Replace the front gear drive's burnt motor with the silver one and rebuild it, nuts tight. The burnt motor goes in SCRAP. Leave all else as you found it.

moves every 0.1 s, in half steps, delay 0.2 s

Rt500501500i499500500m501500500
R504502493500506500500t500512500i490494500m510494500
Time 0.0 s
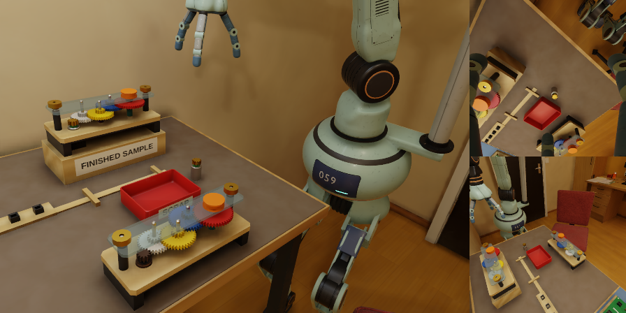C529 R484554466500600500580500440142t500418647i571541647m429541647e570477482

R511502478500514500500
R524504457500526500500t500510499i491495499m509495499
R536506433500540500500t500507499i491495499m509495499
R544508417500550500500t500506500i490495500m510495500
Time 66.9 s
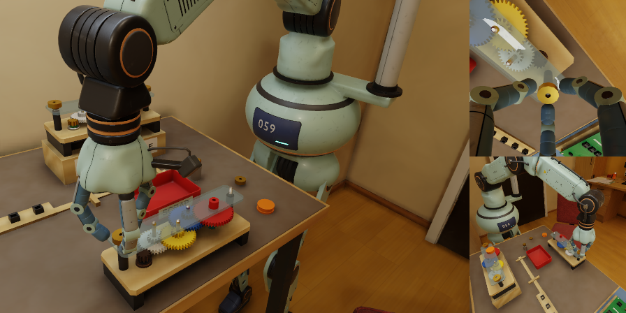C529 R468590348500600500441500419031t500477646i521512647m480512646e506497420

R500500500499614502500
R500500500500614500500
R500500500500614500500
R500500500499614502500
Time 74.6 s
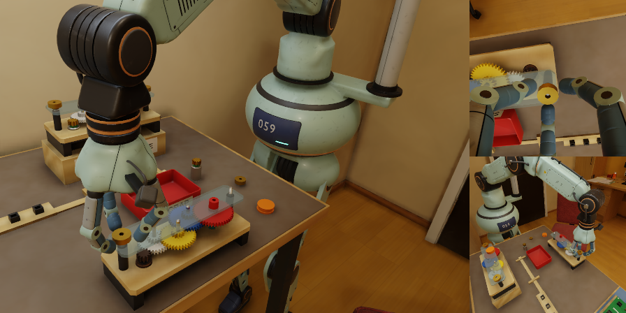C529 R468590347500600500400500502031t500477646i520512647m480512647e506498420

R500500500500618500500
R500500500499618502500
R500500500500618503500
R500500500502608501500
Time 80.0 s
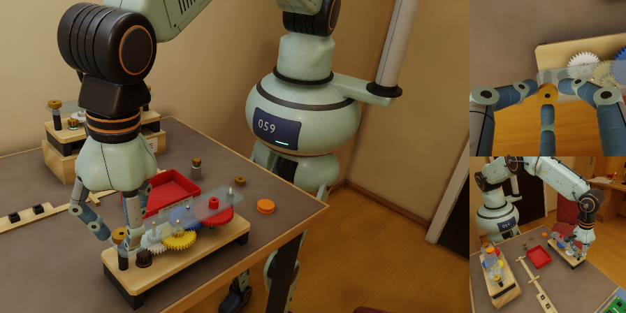C529 R468589348500600500600500500029t500478646i520511647m480511646e506497420

R500500500500608500500
R500500500500610500500
R500500500500608500500
R500500500500608500500
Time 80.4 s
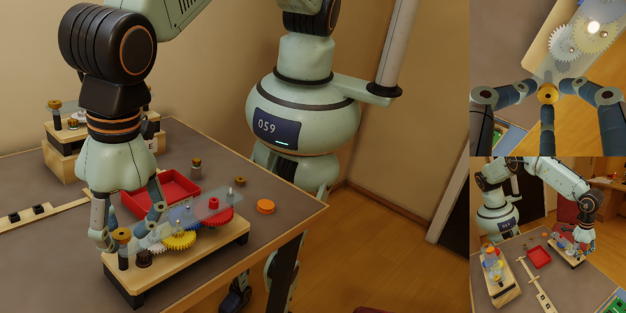C529 R468589348500600500567500426031t500477646i520512646m479511647e506497420

R500500500500610500500
R500500500500608500500
R500500500500610500500
R500500500500612503500
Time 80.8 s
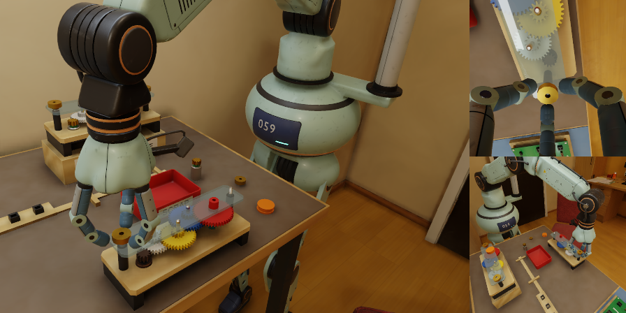C529 R468589348500600500492500400031t500477646i520512646m479511647e506497420

R500500500500610503500
R500498500500610500500
R500498500498610499500
R500500500499610502500
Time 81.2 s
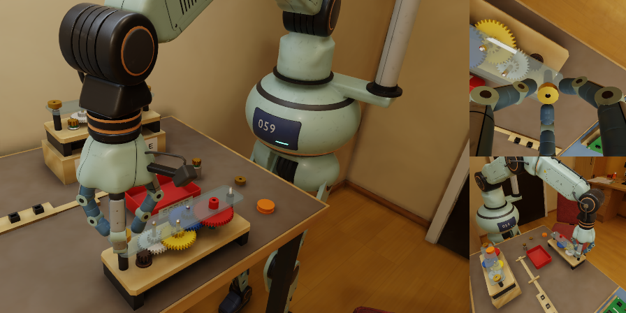C529 R468589348499600500420500439031t500477646i520512646m479511647e506497420

R500500500500610503500
R500500500500608500500
R500500500500610500500
R500500500499610502500
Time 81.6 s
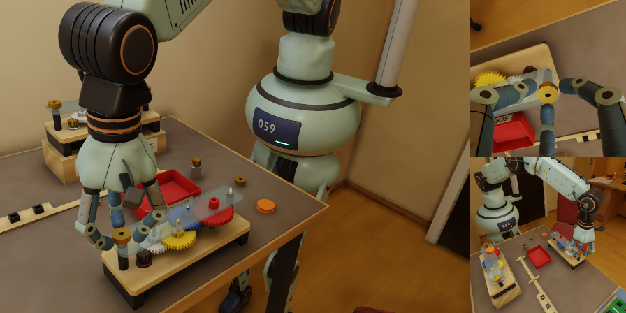C529 R468589348500600500402500517031t500477646i520512646m479511647e506497420

R500500500499610502500
R500500500500608500500
R500500500500608500500
R500500500502604501500
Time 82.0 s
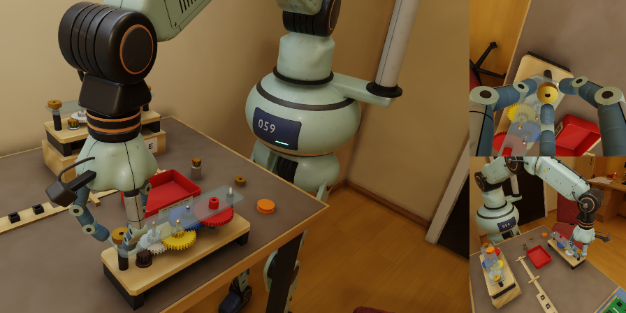C529 R468589348500600500446500584031t500477646i520512646m479511647e506497420

R500500500502566501500
R500500500499522502500
hold
R500500500500500500500
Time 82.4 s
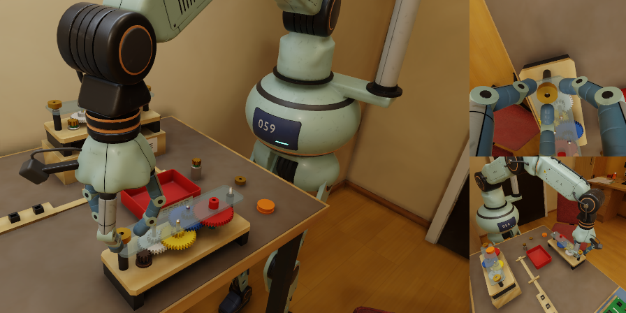C529 R468589348500600501503499600031t500477646i520512646m479511647e506497420

hold
hold
hold
hold
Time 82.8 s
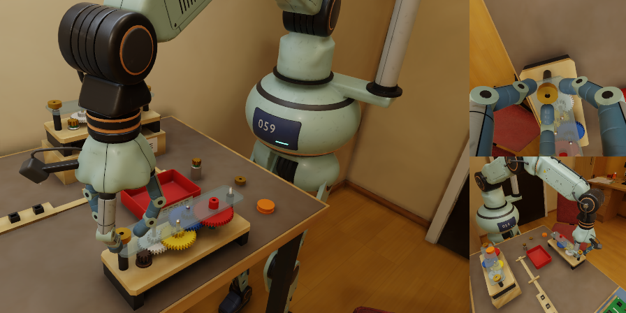C529 R468589348500600500503500600031t500477646i520512646m479511647e506497420

Rt500504500i496498500m505498500
hold
R500500500500498500500t500504500i496498500m505498500
R500500500500494500500t500504500i496497500m505497500
R500500500500472500500t500500501i496497500m501499499
R500500500500446500500t500502499i497498499m505497498
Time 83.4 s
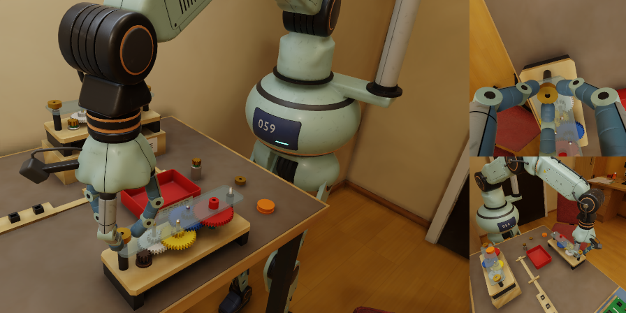C529 R468589348500600500502500600023t500481647i517510647m483510647e506497420

R500500500501418498500t500507497i492495496m510495495
R500500500501400498500t500509496i491494495m511495495
R500500500500394500500t500509496i490493494m512494494
R500498500498390499500t500510495i489492493m512494493
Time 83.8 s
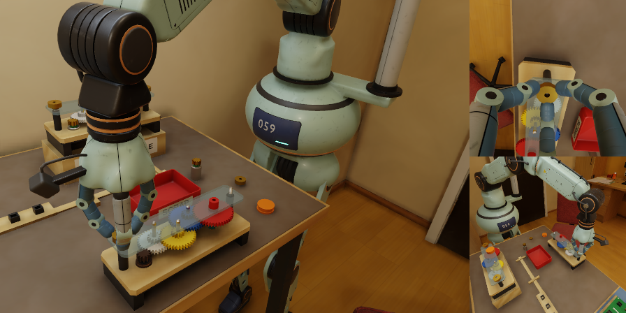C529 R468589348500600501456499590021t500481647i516510647m485508647e506497420

R500498500500390497500t500511495i488491493m514493493
R500498500501388498500
R500498500500388500500m513492493
R500498500500388500500
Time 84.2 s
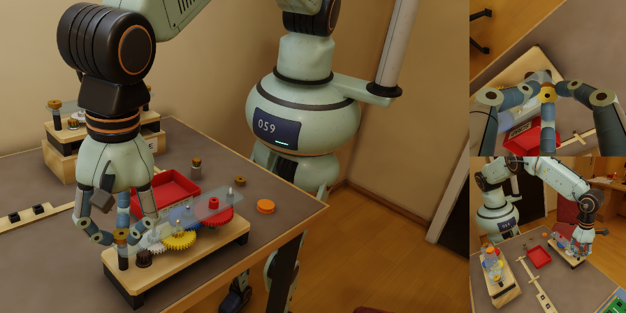C529 R468589348500600500404500529020t500482646i515510646m485509646e506497420

R502498501500390500500
R502498501501392498500
R502498501501392498500
R500498500501392498500
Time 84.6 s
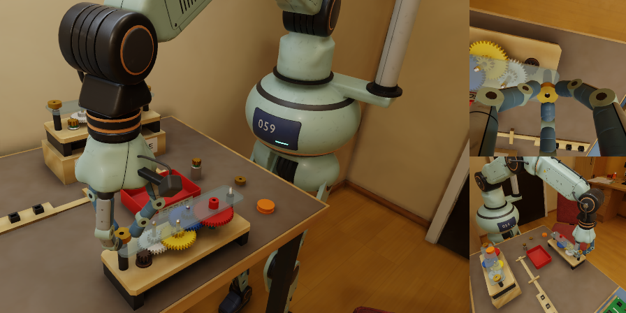C529 R468589347499600500414499448020t500482646i515510646m485509646e506497420

R502498501500388500500
R502498501500390500500
R500498500501390498500
R499498502501390498500
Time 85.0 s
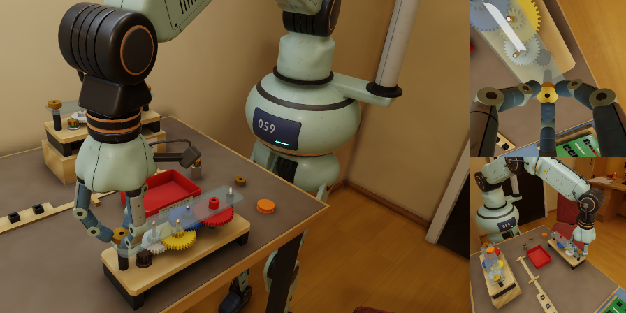C529 R468589347499600500479500402020t500482646i515510646m485509646e506497420

R499498502500390500500i489490493m512492493
R499498502500390500500
R499498502501388498500
R500500500501390498500
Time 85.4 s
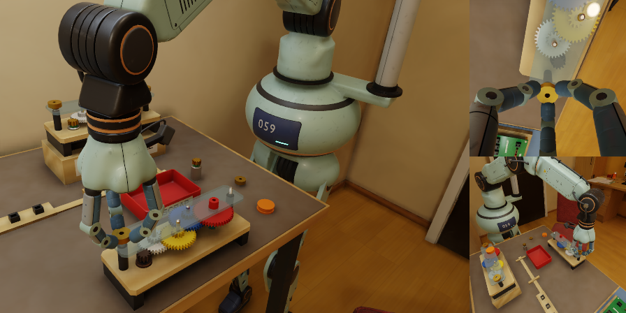C529 R468589347499600500558500419020t500482646i516509646m485509646e506497420

R500500500500390500500
R499500502500388500500
R499500502500390500500
R499500502500390500500
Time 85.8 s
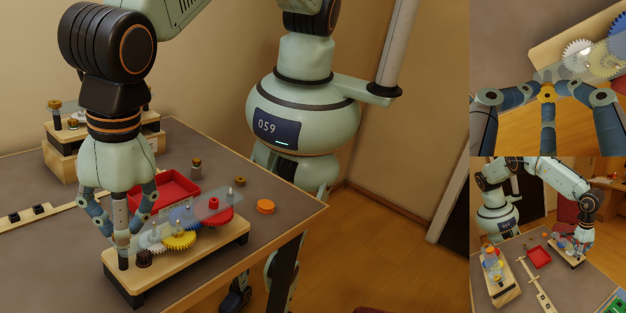C529 R468589347500600500599500488020t500482646i516509646m486509646e506497420

R500498500500390500500
R500496500501398498500i488492493m510491494
R500498500501436498500
R500500500500478500500
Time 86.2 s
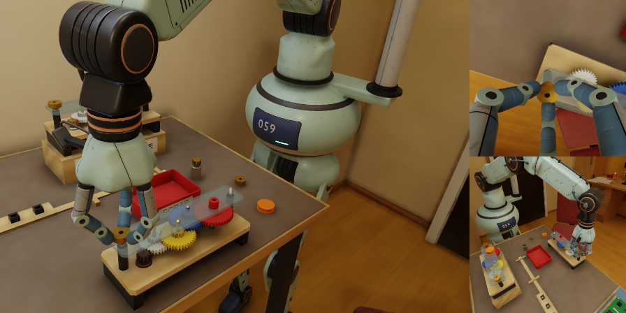C529 R468589348500600500576500565020t500482646i516508646m486509646e506497420

Rt500509496i490493495m508493496
Rt500508497i492494496m506494497
R500498500
R499486502500502500500t500508496m507494496
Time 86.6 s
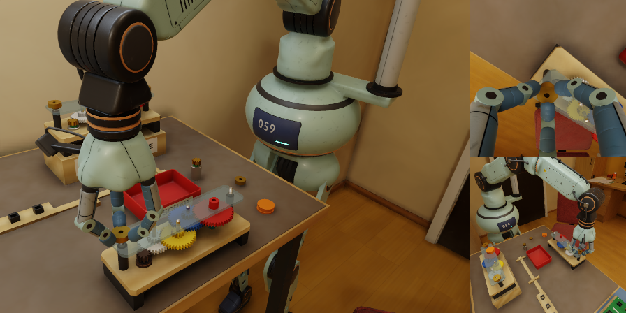C529 R468588348500600500563500578020t500481646i516509646m485508646e506497420

R497474503500510500500i493494496
R488474514500542500500
R479482527500574500500
R476490535500590500500
